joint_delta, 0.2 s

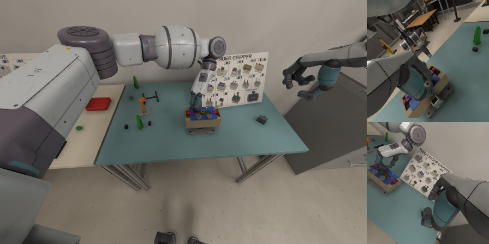R joints 123 77 -84 125 84 -67 25, 614 -297 300, 0 0 -100, 90 43 0, 13, tips 24 34 133, 26 82 135, 9 54 93. L joints 116 20 -99 78 122 -107 -128, 675 33 132, -2 0 -100, 99 -14 -2, 19, tips 22 -38 153, 34 -76 155, 9 -77 155. Torso joints 458. Base. Head 11 51. Camera 202 14 561, 62 12 -77, 18 -98 0

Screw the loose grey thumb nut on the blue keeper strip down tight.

R500500500500500500500501t500500500i499501500m500500500 L498509503502516523543501t500501500i500499500m500499500
